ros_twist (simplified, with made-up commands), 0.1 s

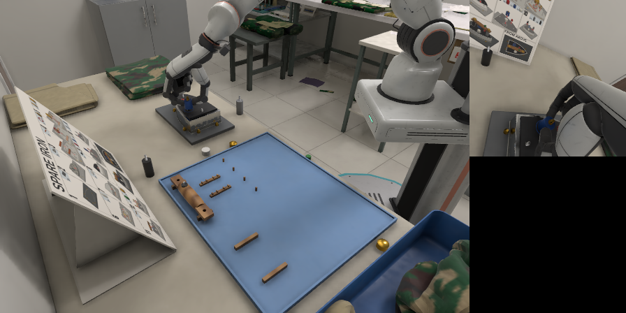R 763 96 82, 1 0 -100, 98 18 1, 9, tips 25 44 154, 25 85 156, 9 64 89, -15 61 79, -31 60 72. Base. Camera 537 955 551, 7 -79 -61, -100 -8 -2

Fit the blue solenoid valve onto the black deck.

twist: {linear: {x: 0.004, y: 0.001, z: -0.003}, angular: {x: 0.00, y: 0.00, z: 0.00}}
gripper: {position: 0.000}
thumb: {thumb_x: 0.000, thumb_y: 0.000, thumb_z: 0.000}
index: {index_x: 0.000, index_y: 0.000, index_z: 0.000}
middle: {middle_x: 0.000, middle_y: 0.000, middle_z: 0.000}
ring: {ring_x: 0.000, ring_y: 0.000, ring_z: 0.000}
little: {little_x: 0.000, little_y: 0.000, little_z: 0.000}
cmd_vel: {linear: {x: 0.000, y: 0.000}, angular: {z: 0.00}}
